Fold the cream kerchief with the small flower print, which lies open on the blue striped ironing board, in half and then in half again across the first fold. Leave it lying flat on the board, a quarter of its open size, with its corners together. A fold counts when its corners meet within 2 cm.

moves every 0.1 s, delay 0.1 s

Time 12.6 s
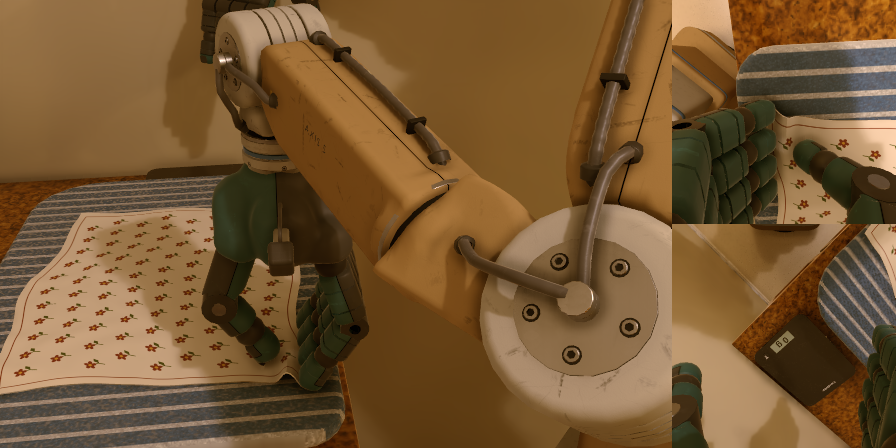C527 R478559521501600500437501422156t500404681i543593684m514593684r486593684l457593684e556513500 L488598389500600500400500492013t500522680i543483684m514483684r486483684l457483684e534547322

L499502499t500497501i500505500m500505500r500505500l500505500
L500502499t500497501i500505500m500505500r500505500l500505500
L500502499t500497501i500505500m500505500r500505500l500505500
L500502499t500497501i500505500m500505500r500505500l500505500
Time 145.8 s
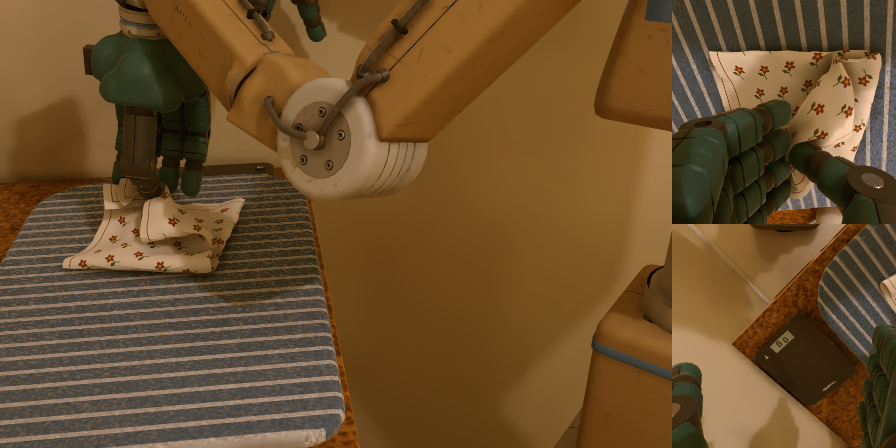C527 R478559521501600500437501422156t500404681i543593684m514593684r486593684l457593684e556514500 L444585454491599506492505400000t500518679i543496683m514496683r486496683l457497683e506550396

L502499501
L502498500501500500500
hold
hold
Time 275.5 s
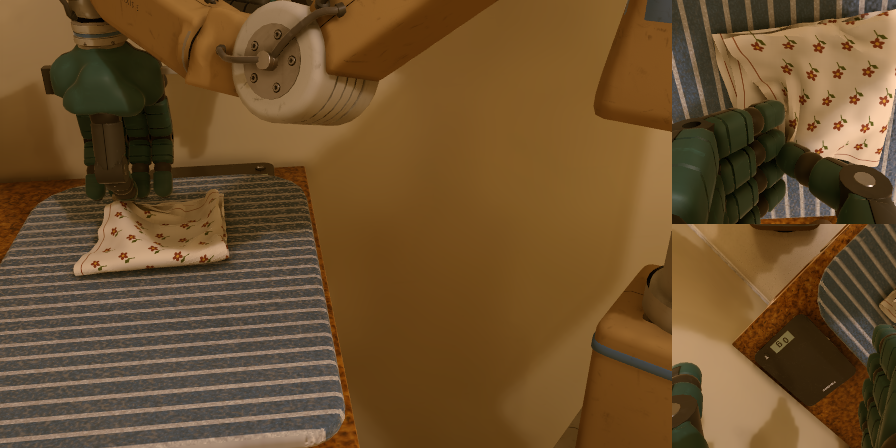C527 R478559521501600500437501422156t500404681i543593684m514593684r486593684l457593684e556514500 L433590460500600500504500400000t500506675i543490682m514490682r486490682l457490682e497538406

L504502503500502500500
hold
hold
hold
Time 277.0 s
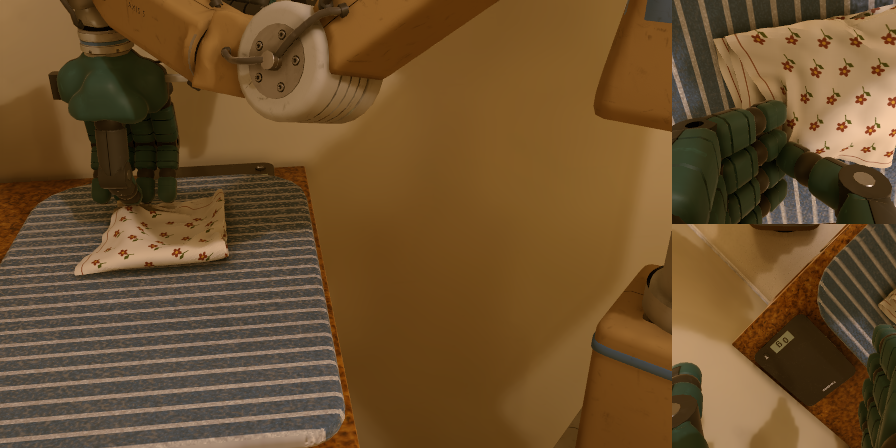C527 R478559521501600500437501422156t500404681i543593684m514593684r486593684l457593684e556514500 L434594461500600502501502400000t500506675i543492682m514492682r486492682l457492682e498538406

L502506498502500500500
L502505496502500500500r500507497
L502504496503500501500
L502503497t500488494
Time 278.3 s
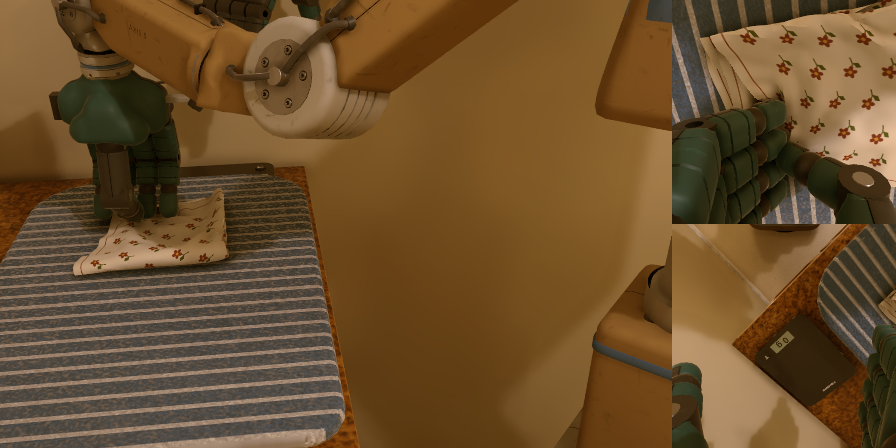C527 R478559521501600500437501422156t500404681i543593684m514593684r486593684l457593684e556514500 L434598460500600505501505400000t500509676i543488682m514488682r486488682l457488682e498540404

L503502504499500500500t500530505i500473501m500478501r500477501l500474501
L503502504t500531503i500473501m500477501r500477501l500478501
L503503502t500529502i500479500m500479500r500479500l500487501
L503503501499500500500t500527501i500491500m500491500r500490500
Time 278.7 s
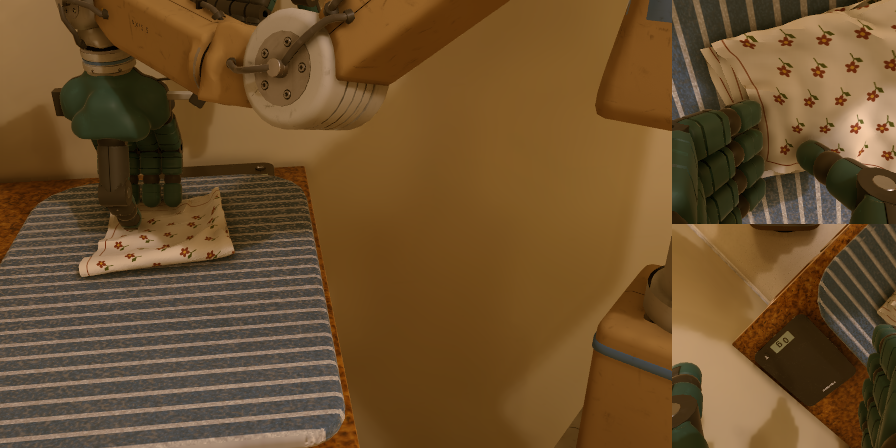C527 R478559521501600500437501422156t500404681i543593684m514593684r486593684l457593684e556513500 L434597463500600504501504400043t500532679i543463683m514463683r486463683l457463683e498539406

L503503500t500523501i500498500m500498500r500498500
L503503500t500518501i500502500m500502500r500502500
L504500501504500499500
L504497501508500499500t500507501
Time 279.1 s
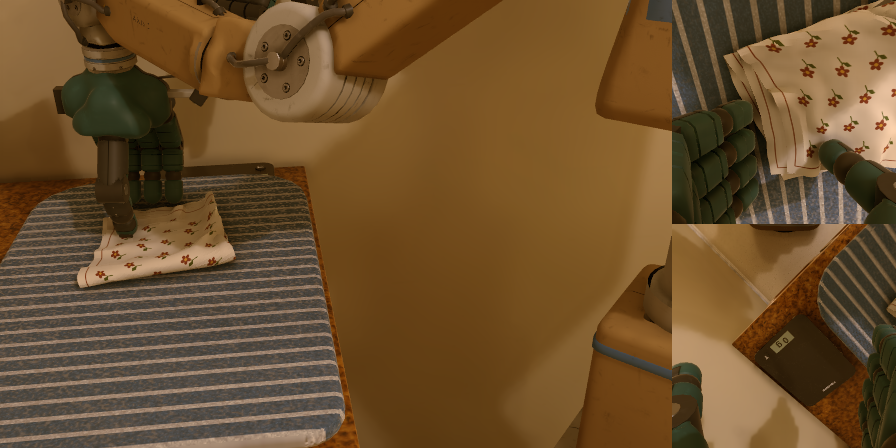C527 R478559521501600500437501422156t500404681i543593684m514593684r486593684l457593684e556513500 L434597464500600506500506400064t500551679i543462683m514462683r486462683l457462683e498538407

L503492501505500500500t500502502i500501500m500501500r500501500
L503487503500500500500t500498502
L503480508497500500500t500494501
L503477510496500500500t500489500
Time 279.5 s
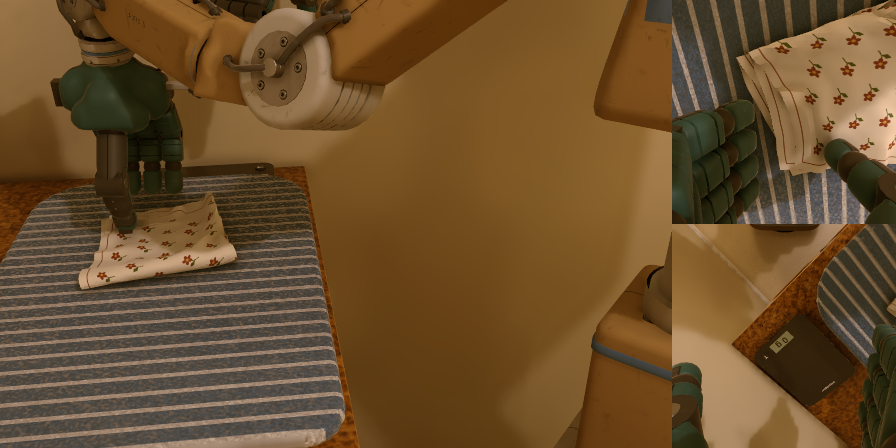C527 R478559521501600500437501422156t500404681i543593684m514593684r486593684l457593684e556514500 L434591466500600506501506400062t500550681i543463683m514463683r486463683l457463683e498538407

L503479511495500500500t500489499
L503484510495500500500
L503489506
Lt500497500
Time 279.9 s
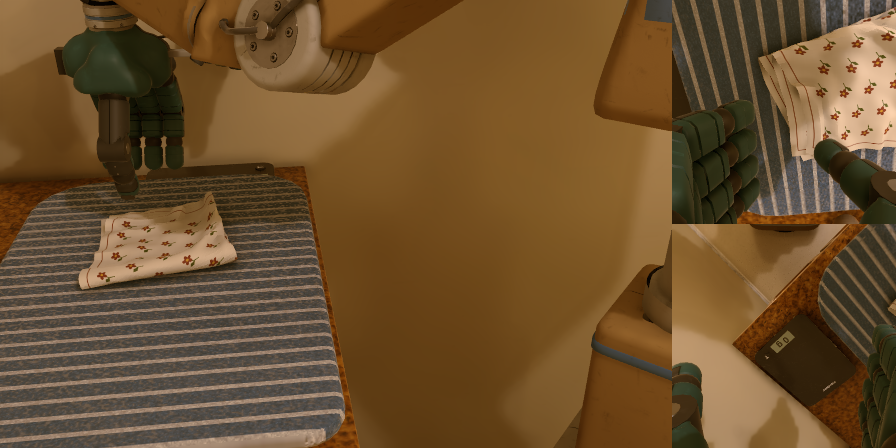C527 R478559521501600500437501422156t500404681i543593684m514593684r486593684l457593684e556514500 L434586469500600500501500400054t500542680i543463683m514463683r486463683l457463683e496532413

L502498499
hold
L502498498t500498500i500502500m500502500r500502500l500502500
L505502485500498500500t500498500i500501500m500501500r500501500l500501500
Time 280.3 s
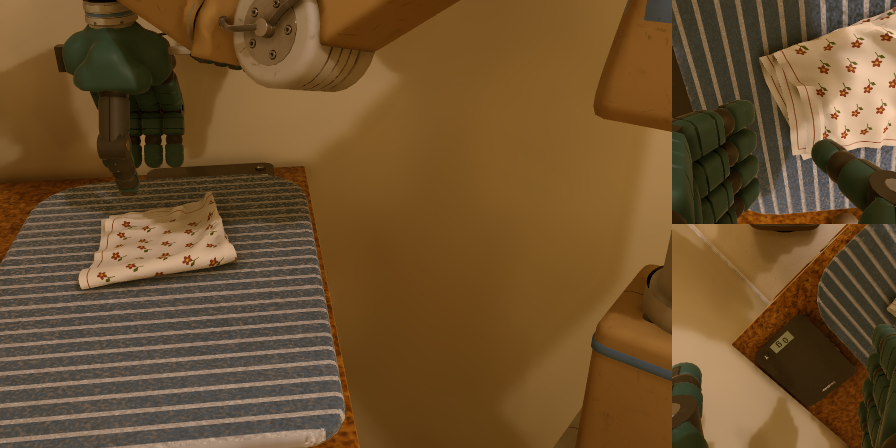C527 R478559521501600500437501422156t500404681i543593684m514593684r486593684l457593684e556514500 L434586469500600501501501400052t500541680i543463683m514463683r486463683l457463683e496532413

L507507470501496500500t500490498i500504500m500504500r500504500l500504500
L508510463501495500500t500496500
L507511464501496500500t500492499
L506515474501497500500t500500501
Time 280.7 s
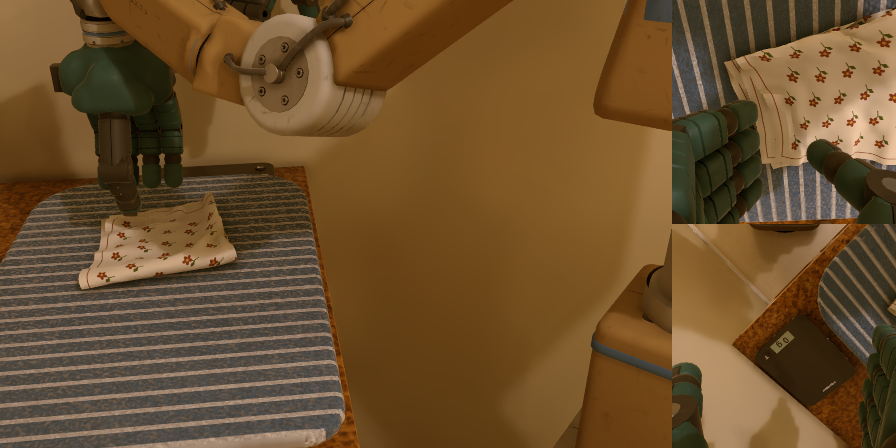C527 R478559520501600500437501422156t500404681i543593684m514593684r486593684l457593684e556514500 L436590455499600502507502400043t500535680i543466683m514466683r486466683l457466683e499542400

L505519485
L503516495
L503511499
L502504500499500500500t500501500
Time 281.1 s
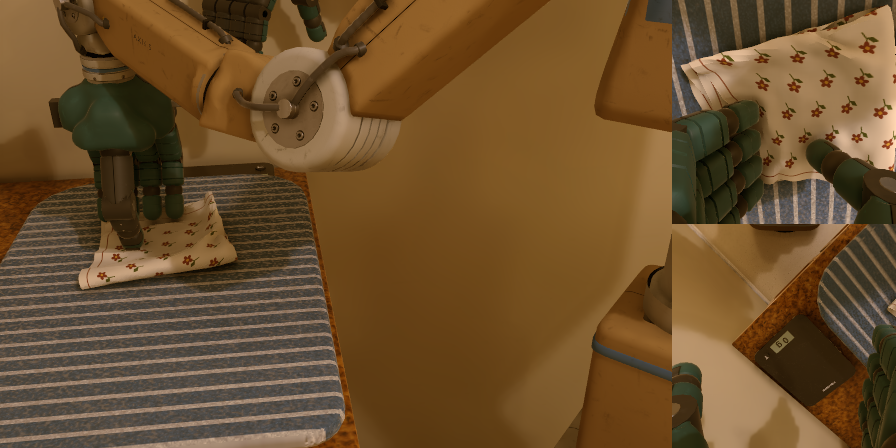C527 R478559521501600500437501422156t500404681i543593684m514593684r486593684l457593684e556514500 L437597451500600502508502400043t500535680i543467683m514467683r486467683l457467683e501545397

hold
Lt500502500
hold
L503502499t500502501
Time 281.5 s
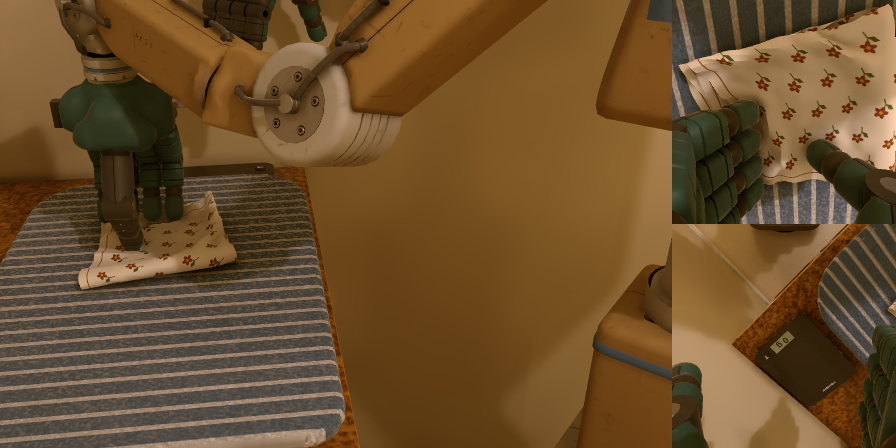C527 R478559521501600500437501422156t500404681i543593684m514593684r486593684l457593684e556513500 L437597451500600501508501400043t500535680i543467683m514467683r486467683l457467683e501544397

Ll500500501
L503503499499500500500t500502501
L503503499498500500500
Lt500503501
hold
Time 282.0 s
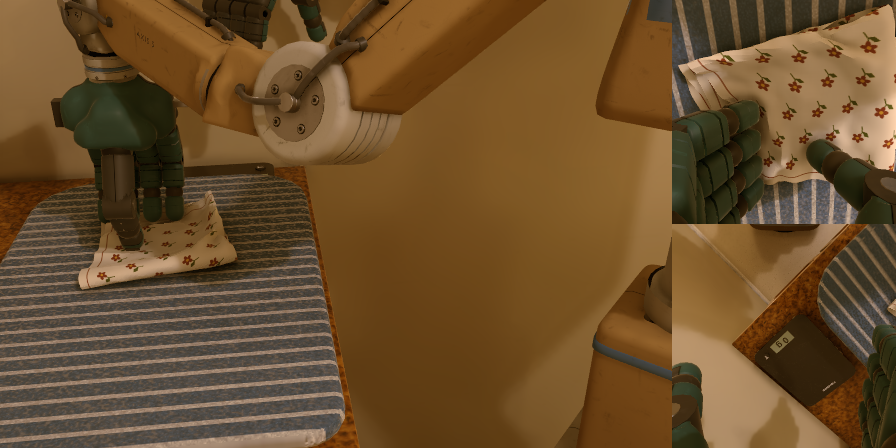C527 R478559521501600500437501422156t500404681i543593684m514593684r486593684l457593684e556513500 L437597452499600499508499400043t500536680i543467683m514467683r486467683l457467683e501544398

hold
Li500488501m500488501r500488501l500488501
hold
Li500488500m500488500r500488500l500488500
Li500490500m500490500r500490500l500490500
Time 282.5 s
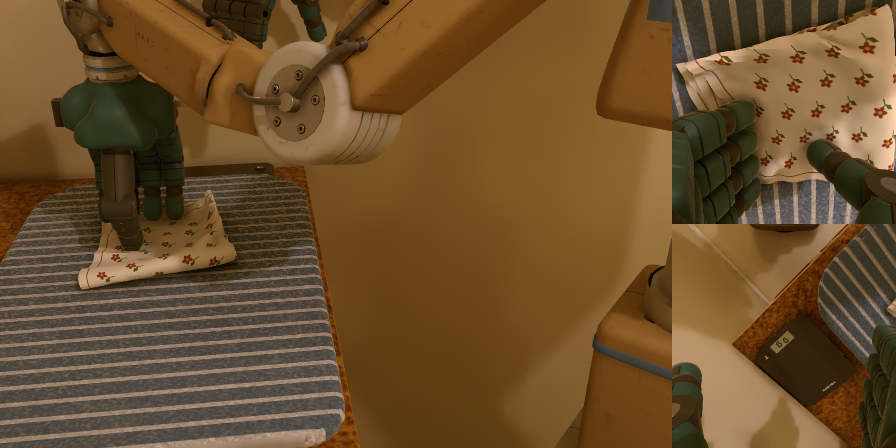C527 R478559521501600500437501422156t500404681i543593684m514593684r486593684l457593684e556513500 L437597451499600500508500400052t500536680i543459684m514459684r486459684l457459684e501544398

Li500493500m500493500r500493500l500493500
hold
hold
hold
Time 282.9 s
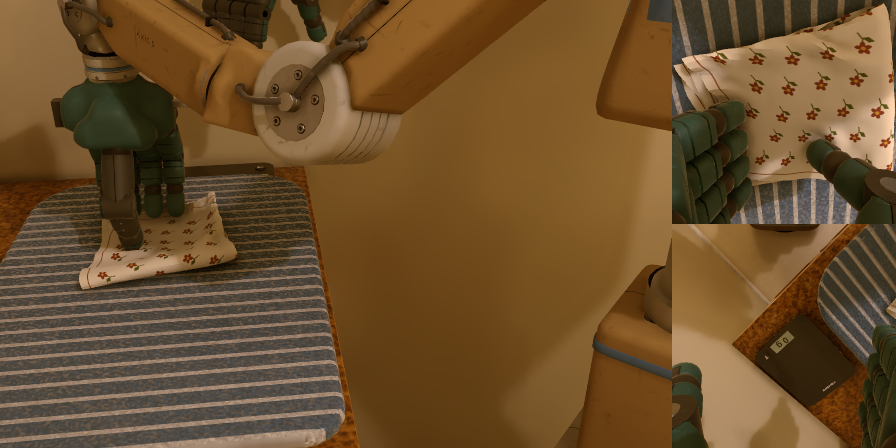C527 R478559521501600500437501422156t500404681i543593684m514593684r486593684l457593684e556513500 L437597451500600500508500400056t500536680i543454683m514454683r486454683l457454683e501544398

hold
L502500499502500500500
L503496499504500500500
L503490499
L503483500500501500500
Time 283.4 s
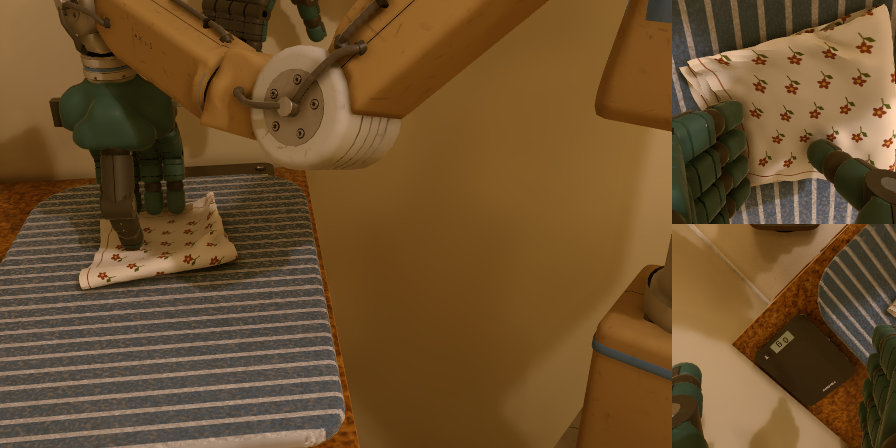C527 R478559521501600500437501422156t500404681i543593684m514593684r486593684l457593684e556514500 L437596451500600503508503400059t500537681i543452684m514452684r486452684l457452684e501545396

L504478507498505500500
L506477514498509500500
L509481520499513500500
L509486521499515500500
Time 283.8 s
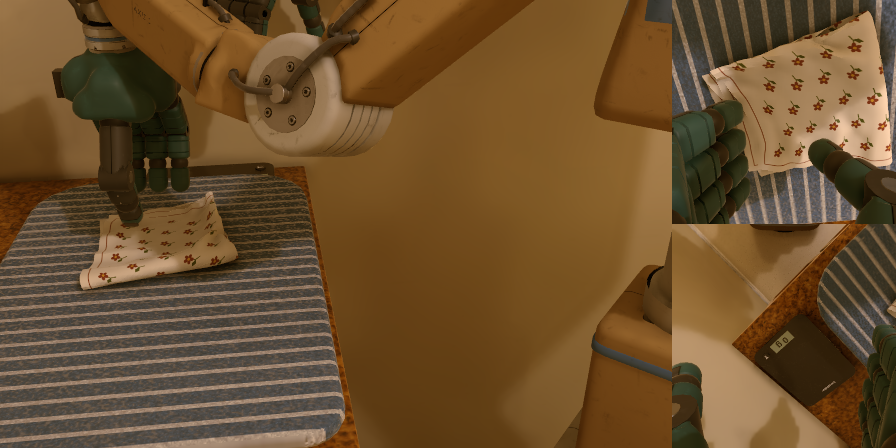C527 R478559521501600500437501422156t500404681i543593684m514593684r486593684l457593684e556514500 L439588456500600501495501400060t500538681i543452684m514452684r486452684l457452684e499542401

L508492520499514500500
L506495516500511500500
L505497509501507500500
hold
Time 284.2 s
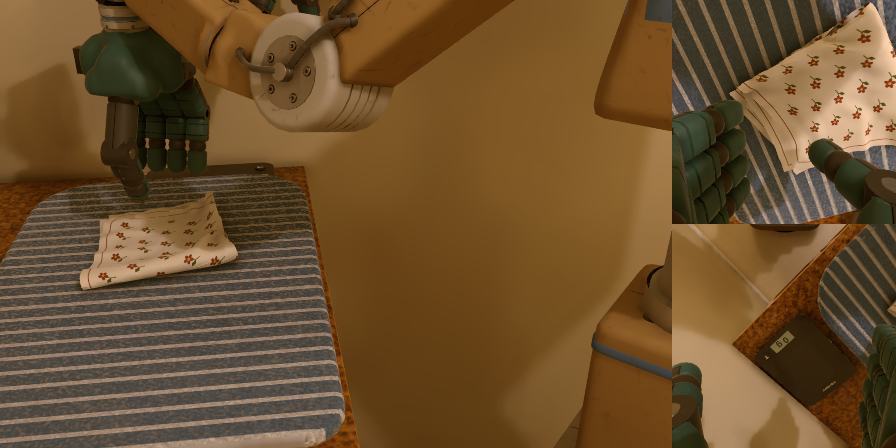C527 R478559521501600500437501422156t500404681i543593684m514593684r486593684l457593684e556514500 L441586463501600500478501402060t500538681i543452684m514452684r486452684l457452684e500540407

hold
hold
L502507501499500503500
L502515502498500505500
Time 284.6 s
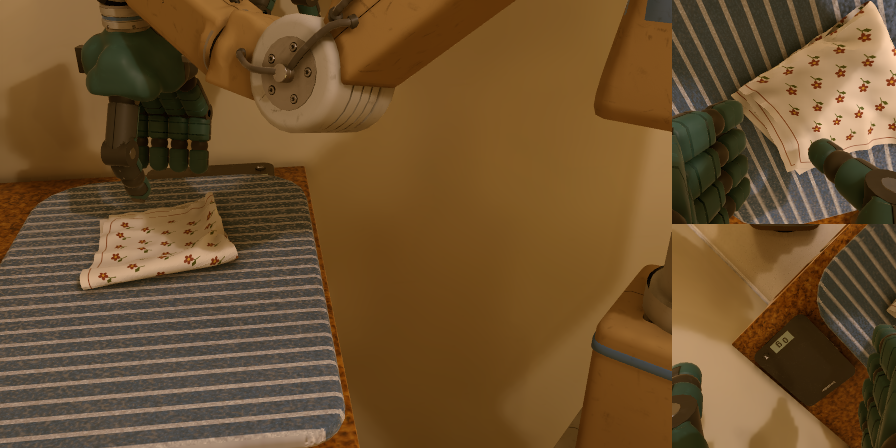C527 R478559521501600500437501422156t500404681i543593684m514593684r486593684l457593684e556514500 L440588463498600500478499402060t500538681i543452684m514452684r486452684l457452684e501541407

L503516502498500505500
L503511502499500504500
L502507501499500503500
L502504500
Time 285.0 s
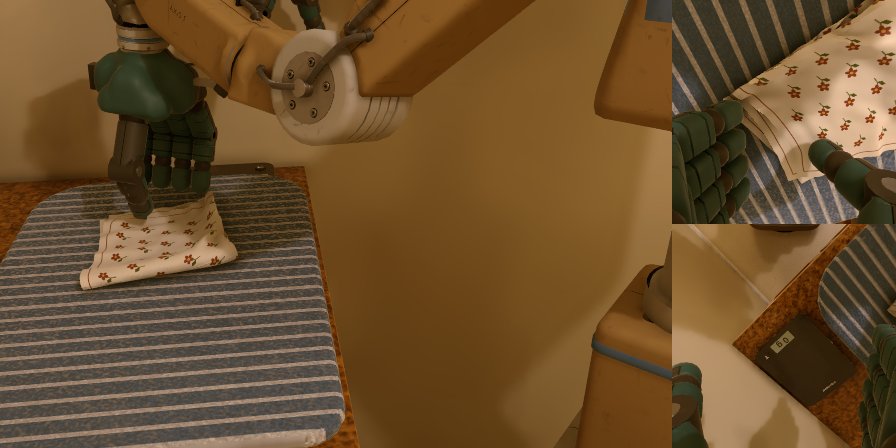C527 R478559521501600500437501422156t500404681i543593684m514593684r486593684l457593684e556514500 L440593464493600498478496402060t500538681i543452684m514452684r486452684l457452684e505544409

L502501500500500501500
hold
L502498500
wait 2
L502501499501500500500
